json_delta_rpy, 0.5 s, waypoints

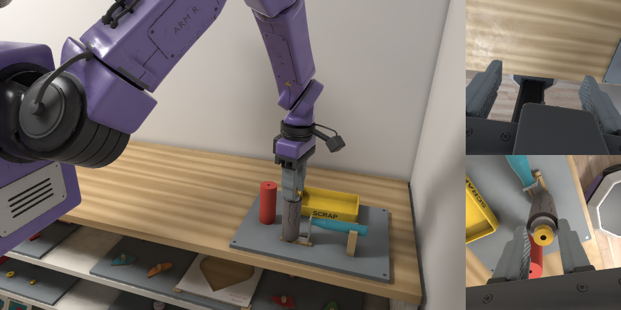R 460 -416 131, 0 0 -100, -99 16 0, 35. L 599 15 380, 0 0 -100, 0 -100 0, 94. Base. Camera -238 -583 537, 83 37 -42, 40 -92 -1

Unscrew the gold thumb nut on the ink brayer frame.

{"right": {"position": {"x": 0.0, "y": -0.4, "z": 0.8}, "rotation": {"roll": 0.0, "pitch": 0.0, "yaw": -73.2}}, "left": {"position": {"x": 0.4, "y": 0.6, "z": -0.8}}, "base": {"forward": 0.2, "left": 0.0, "turn_left": 0.0}}
